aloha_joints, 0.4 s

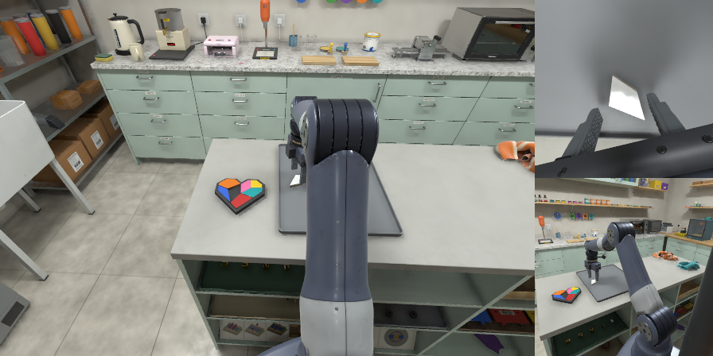R joints 20 46 60 0 74 73, 581 -189 43, 0 0 -100, -100 5 0, 62. Torso joints 418. Base. Head -20 42. Camera 20 124 591, 70 -25 -67, -34 -94 0
[0.348, 0.797, 1.056, -0.002, 1.290, 1.271, 0.56, 0.418, 0.000, 0.000, 0.000, -0.350, 0.732]

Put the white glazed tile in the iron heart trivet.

[0.355, 0.798, 1.057, -0.001, 1.286, 1.265, 0.53, 0.418, 0.000, 0.000, 0.000, -0.352, 0.731]
